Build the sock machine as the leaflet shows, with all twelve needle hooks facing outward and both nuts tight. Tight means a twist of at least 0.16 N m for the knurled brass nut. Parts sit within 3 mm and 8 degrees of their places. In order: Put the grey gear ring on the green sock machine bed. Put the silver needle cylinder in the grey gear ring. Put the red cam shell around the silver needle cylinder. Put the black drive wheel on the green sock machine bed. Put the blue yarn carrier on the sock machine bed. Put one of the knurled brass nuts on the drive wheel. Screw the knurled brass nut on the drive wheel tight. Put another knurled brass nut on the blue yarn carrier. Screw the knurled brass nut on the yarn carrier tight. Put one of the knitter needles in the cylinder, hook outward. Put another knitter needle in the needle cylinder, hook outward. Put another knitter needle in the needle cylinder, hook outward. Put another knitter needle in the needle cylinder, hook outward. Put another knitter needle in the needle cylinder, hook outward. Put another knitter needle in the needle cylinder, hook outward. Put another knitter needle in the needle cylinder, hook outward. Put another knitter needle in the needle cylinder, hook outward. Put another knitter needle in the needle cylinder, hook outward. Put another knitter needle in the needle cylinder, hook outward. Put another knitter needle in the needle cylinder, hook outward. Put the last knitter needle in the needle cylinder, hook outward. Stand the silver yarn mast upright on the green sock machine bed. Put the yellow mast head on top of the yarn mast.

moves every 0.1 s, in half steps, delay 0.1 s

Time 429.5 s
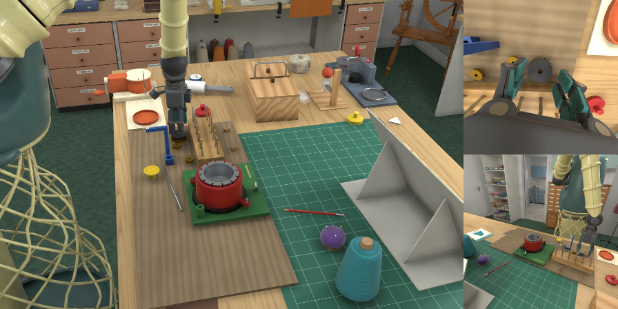C536 R457711591500600500504500600060e462541549

hold
hold
hold
R499504502
R499510502
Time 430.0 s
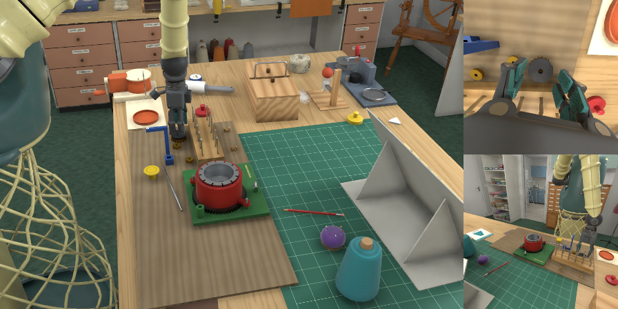C536 R457712591500600500504500600060e462541549

R497516500
R499518502
R500520500
R500520500e499516513
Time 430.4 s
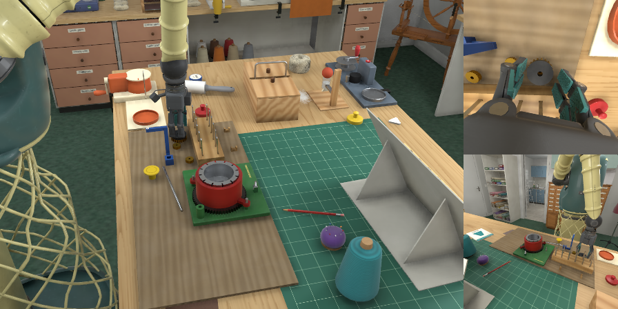C536 R457715591499600500505500600060e462543551

R500516500
R500510500
hold
hold
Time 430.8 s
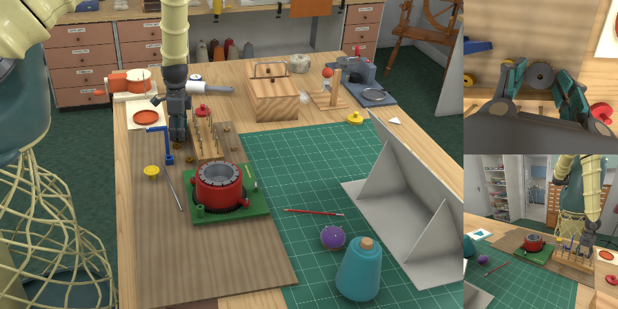C536 R457718591500600500504500600060e462546553

R500500500
hold
R500500500500500500492
hold
hold
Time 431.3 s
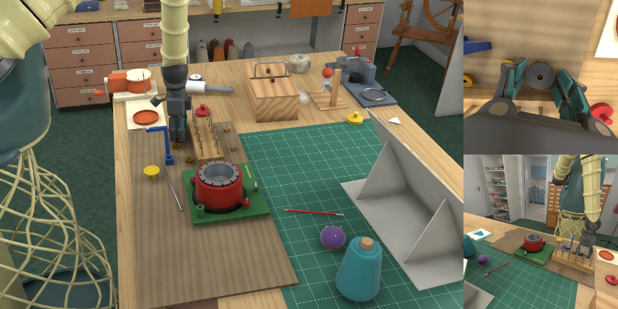C536 R457718591500600500504500600059e462546554

hold
R500500500500500500486
hold
hold
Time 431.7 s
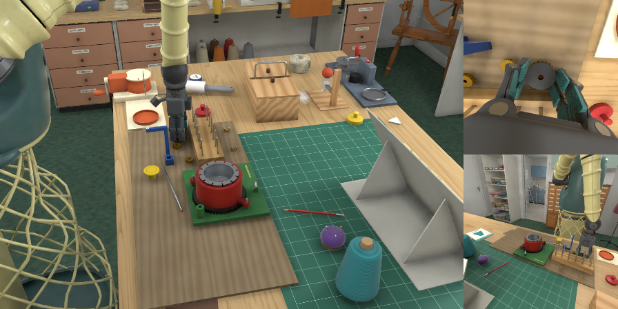C536 R457718591500600500504500600051e462546554

hold
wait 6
R500494500
R500488500
R500482500
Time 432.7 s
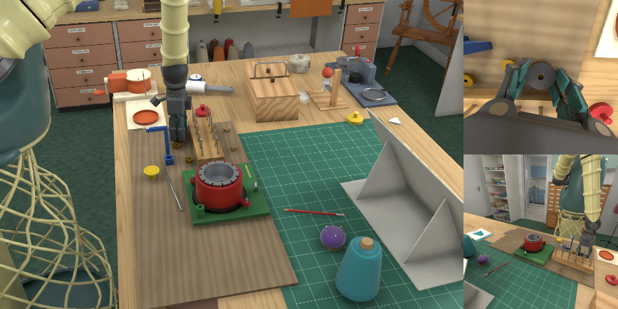C536 R457717591500600500504500600051e462545553

R498478499
R499474502
R499474502e506484481
R498480499
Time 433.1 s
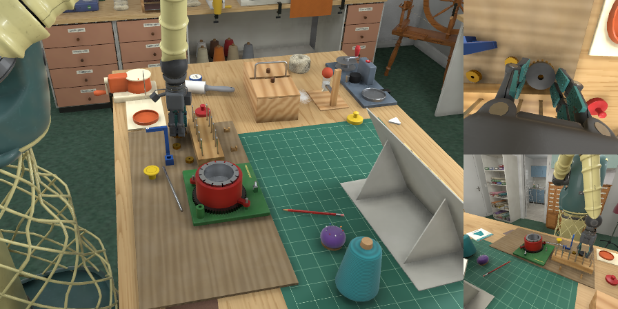C536 R457712591500600500504500600051e462542550

R498486499
hold
hold
hold
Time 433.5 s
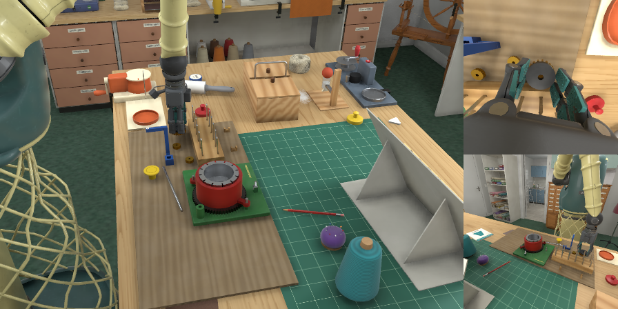C536 R457711591500600500504500600051e462540549

R500482500
R500462500
R498438499e501460456
R496428499
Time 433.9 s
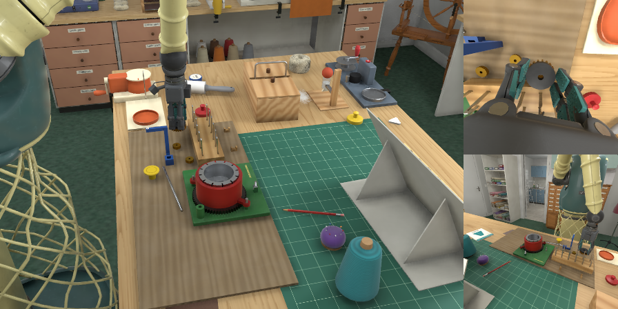C536 R457704591500600500505500600051e462535544

R496426499e502454443
R498432499
R501446496500494500500
R505460488500486500500
